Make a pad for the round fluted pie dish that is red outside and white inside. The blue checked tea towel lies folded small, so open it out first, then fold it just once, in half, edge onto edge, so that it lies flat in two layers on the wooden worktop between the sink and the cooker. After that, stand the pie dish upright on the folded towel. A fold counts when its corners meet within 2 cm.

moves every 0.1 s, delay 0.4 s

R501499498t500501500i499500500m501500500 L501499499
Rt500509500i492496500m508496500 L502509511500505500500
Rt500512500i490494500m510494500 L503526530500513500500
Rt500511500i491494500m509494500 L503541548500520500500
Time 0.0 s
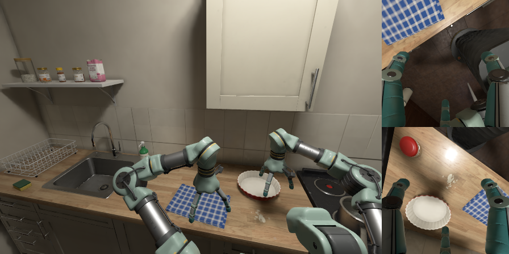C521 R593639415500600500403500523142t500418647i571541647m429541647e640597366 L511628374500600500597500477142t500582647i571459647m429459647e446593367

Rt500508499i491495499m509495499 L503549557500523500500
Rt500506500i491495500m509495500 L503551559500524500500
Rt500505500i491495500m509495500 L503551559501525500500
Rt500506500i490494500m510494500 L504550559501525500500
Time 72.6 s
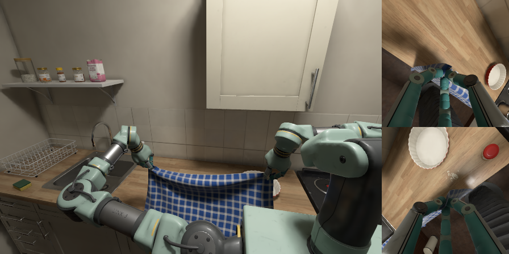C521 R583618407499594535503535406001t500492648i503506648m491506649e651559362 L446621438517589543543454578004t500507647i511494647m492493647e421587346

R511517547508500501500 L510516545510499503500e517495530
R511520545507500501500 L511518543510499504500
R511523543507500500500 L510521540511499506500
R509524539507500500500 L509523537511499508500
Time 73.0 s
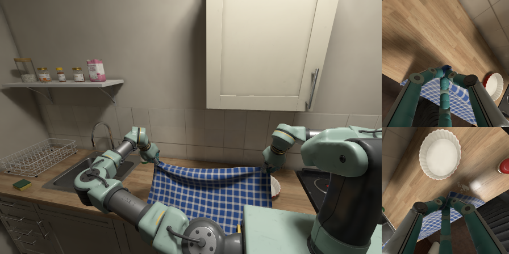C521 R587623425499591542503542409001t500492648i503506648m491506649e650565365 L449626455515585551543448573004t500507647i511494647m492493647e426584356

R508526537507500500500 L508526535512499509500
R508528535506500501500 L508527534512499509500
R508528535506500501500 L509528534513499509500
R509528536506500501500 L509528534512499510500
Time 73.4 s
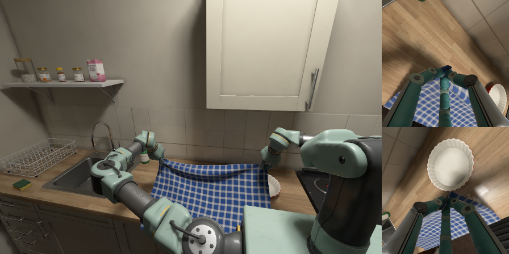C521 R591630439498588548503548412001t500492648i503506648m491507649e649572368 L453633469511579560545442568004t500507647i511494647m492493647e430584363

R508528536507500500500 L509528534512499510500
R508527533506500500500 L509526532511500509500
R506518522505500500500 L507518522508500506500
R503508510 L504508510505500503500
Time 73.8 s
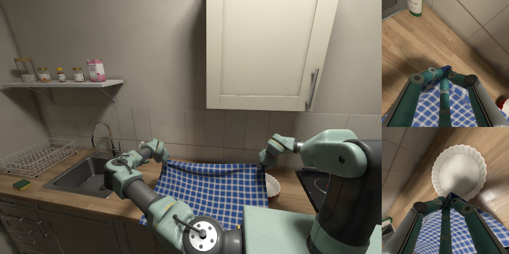C521 R594639452498585553503553416001t500492648i503506648m491507649e646581371 L455642481503571570550438560004t500507647i511494647m492493647e436587370

R502500501
hold
hold
hold
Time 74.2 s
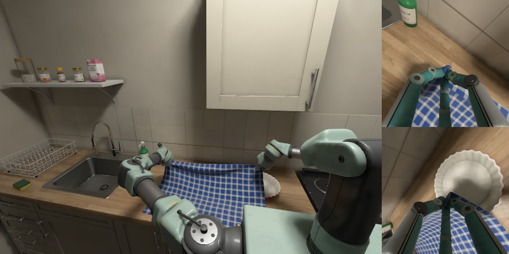C521 R596648463498581558503558419001t500492648i503506648m491507649e642591373 L458651492497563578556436553004t500507647i511494647m492493647e443593379

hold
R501500500 L502499499
L502499499
hold
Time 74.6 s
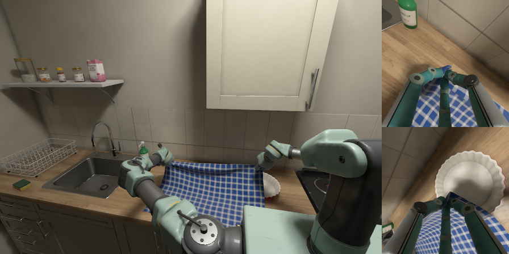C521 R596648463498581559503559419001t500492648i503506648m491507649e642591373 L458651492496561579556436553004t500507647i511494647m492493647e444594379

hold
hold
R503506507502500501500 L504507506502500503500
R505514517504499503500 L505517514505499506500
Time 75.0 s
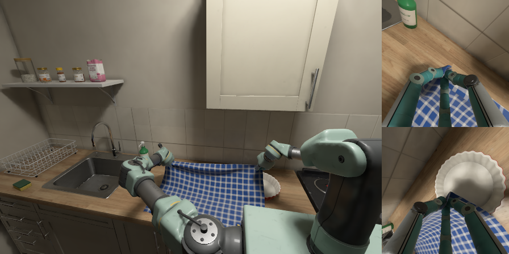C521 R596649463498581559503559419001t500492648i503506648m491507649e642591373 L458651493496562579556436553004t500507647i511494647m492493647e444594379

R507521525505499504500 L507526521507499508500
R507522527505499504500 L506528523507498508500
R507522527506499504500 L507527523507498507500
R507520524506499503500 L506525520507498507500
